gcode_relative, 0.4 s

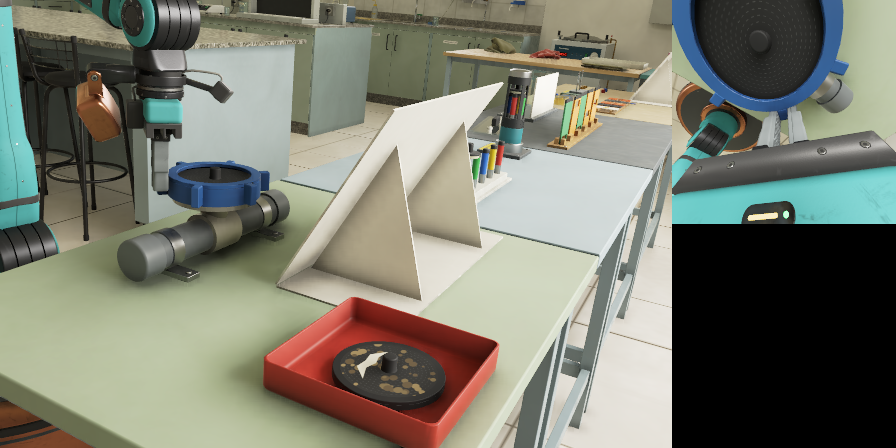R 541 -107 113, -1 -2 -100, 74 -67 1, 11. Camera 1183 -813 386, -43 84 -33, 88 47 7

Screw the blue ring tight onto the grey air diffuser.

G91 G1 X-3.4 Y3.8 Z-0.4 A0.0 B0.1 C-3.8 S0.0
